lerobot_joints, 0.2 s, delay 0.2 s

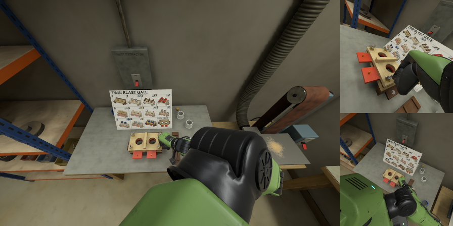R joints -40 28 128 -36 35, 325 -237 114, 26 9 -96, 96 -8 26, 0, tips 21 44 80, 18 46 124, 6 43 75, -10 40 66. Torso joints 890. Base. Head -49 52. Camera 100 -58 778, 41 -47 -78, -75 -66 0
{"j1.pos": -39.7, "j2.pos": 28.4, "j3.pos": 128.3, "j4.pos": -36.0, "j5.pos": 35.1, "grip.pos": 0, "thumb_x.pos": 21.0, "thumb_y.pos": 44.1, "thumb_z.pos": 80.3, "index_x.pos": 17.6, "index_y.pos": 45.9, "index_z.pos": 123.9, "middle_x.pos": 6.2, "middle_y.pos": 43.3, "middle_z.pos": 74.7, "ring_x.pos": -10.0, "ring_y.pos": 40.2, "ring_z.pos": 66.3, "t1.pos": 889.7, "forward.pos": 0.0, "left.pos": 0.0, "turn_left.pos": 0.0, "pan.pos": -48.7, "tilt.pos": 51.6}

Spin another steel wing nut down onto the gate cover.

{"j1.pos": -36.7, "j2.pos": 35.4, "j3.pos": 126.7, "j4.pos": -36.5, "j5.pos": 42.0, "grip.pos": 0, "thumb_x.pos": 21.6, "thumb_y.pos": 44.7, "thumb_z.pos": 80.9, "index_x.pos": 16.9, "index_y.pos": 47.9, "index_z.pos": 124.1, "middle_x.pos": 6.2, "middle_y.pos": 43.3, "middle_z.pos": 74.6, "ring_x.pos": -10.0, "ring_y.pos": 40.2, "ring_z.pos": 66.2, "t1.pos": 889.7, "forward.pos": 0.0, "left.pos": 0.0, "turn_left.pos": 0.0, "pan.pos": -48.6, "tilt.pos": 51.6}
